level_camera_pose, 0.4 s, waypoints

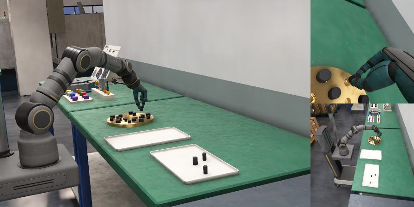R -87 386 1845, 0 100 0, 68 0 73, 3, tips 13 28 105, 13 51 106, 5 37 55. Base. Camera 441, -1 20 98, 100 5 0
R478596711500600500568500573003t500500500i500500500m500500500 B500500500

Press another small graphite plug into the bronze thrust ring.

R478600711500600500568500573000t501508498i501492498 B501500500
